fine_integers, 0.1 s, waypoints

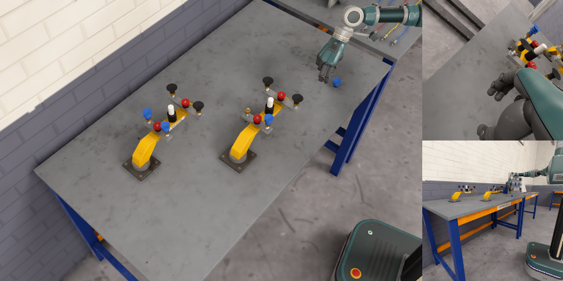R 538 -238 991, 0 1 -100, 16 99 1, 48, tips 15 16 124, 24 80 125, 6 79 125, -10 41 65, -21 39 59. Base. Camera 373 950 2155, 29 -50 -82, -88 -48 -2
53825,-23819,99143,2568,31274,116,4807,1513,1629,12447,2374,7979,12522,582,7894,12516,-997,4054,6537,-2127,3895,5884,0,0,0

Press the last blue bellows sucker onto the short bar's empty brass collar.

51946,-27901,96373,2579,31242,66,4219,1516,1839,12441,2377,7527,12517,581,7531,12515,-947,4016,6587,-2096,3890,5919,-18,-14,-1
